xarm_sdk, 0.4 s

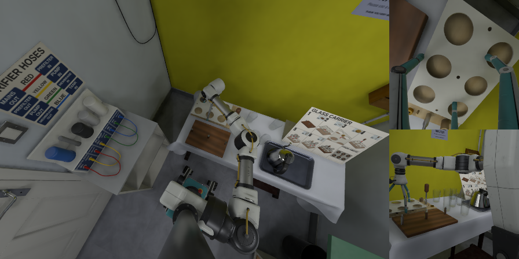R 671 168 23, -1 0 -100, 99 11 -1, 170, tips 0 -91 200, 78 46 200, -80 48 199. Base. Camera 136 25 994, 31 17 -93, 48 -88 0
arm.set_servo_cartesian([671.0, 167.6, 22.8, -179.4, -0.1, 96.1])
arm.set_gripper_position(826)
arm.move_thumb(0.0, -90.7, 199.9)
arm.move_index(78.0, 45.7, 200.5)
arm.move_middle(-79.7, 47.8, 199.4)
base.move(0.0, 0.0, 0.0)

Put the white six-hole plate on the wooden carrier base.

arm.set_servo_cartesian([653.7, 174.2, 89.9, -179.7, -0.1, 96.1])
arm.set_gripper_position(753)
arm.move_thumb(0.0, -59.7, 205.9)
arm.move_index(40.0, 18.7, 206.5)
arm.move_middle(-42.4, 22.4, 206.3)
base.move(0.0, 0.2, 0.0)
